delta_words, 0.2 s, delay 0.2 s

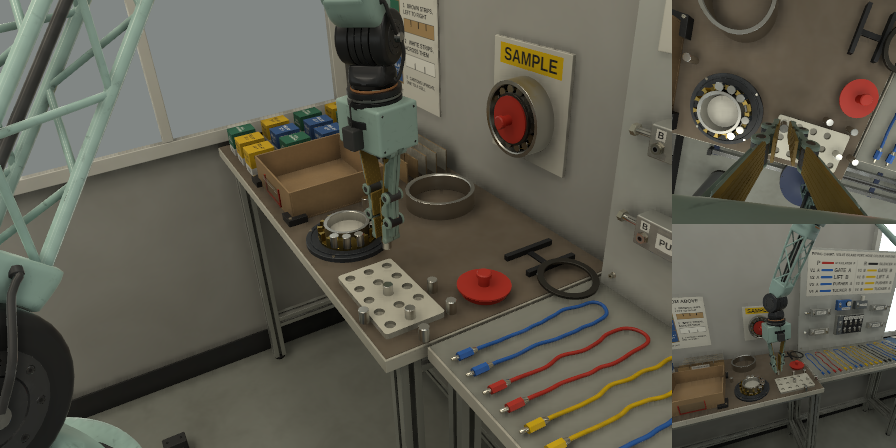R 30 554 936, 0 100 -1, 56 -1 -83, 16. Camera 646, -5 50 87, 99 11 0

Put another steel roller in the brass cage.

R left 28 up 5 away 74 tipaway 1 close 8
